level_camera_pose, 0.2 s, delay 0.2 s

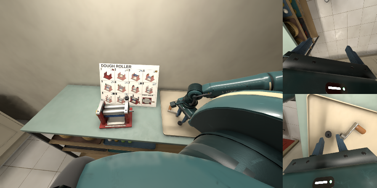R 239 490 315, 0 100 0, -35 -1 94, 39. L -486 308 -89, 0 100 0, -48 0 -88, 110. Base. Head -31 43. Camera 561, 0 69 73, 100 0 0
R560622329500600500465499594039 L379577228500600500452500412110 B500500500 E500500

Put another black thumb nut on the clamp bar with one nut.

R562626329500600500460500592039
